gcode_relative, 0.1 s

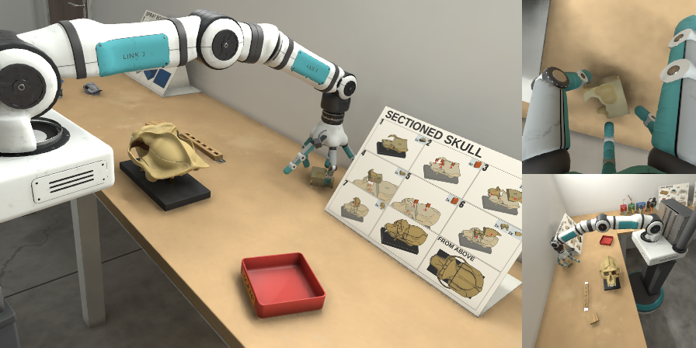R 786 -149 917, -1 0 -100, 62 79 0, 92, tips 0 -54 147, 113 -37 129, 32 43 147, -31 44 147, -112 -36 130. Base. Camera -185 -714 1461, 69 56 -46, 67 -74 11

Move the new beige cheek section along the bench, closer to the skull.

G91 G1 X0.2 Y-0.1 Z-3.4 A0.0 B0.0 C0.0 S92.4
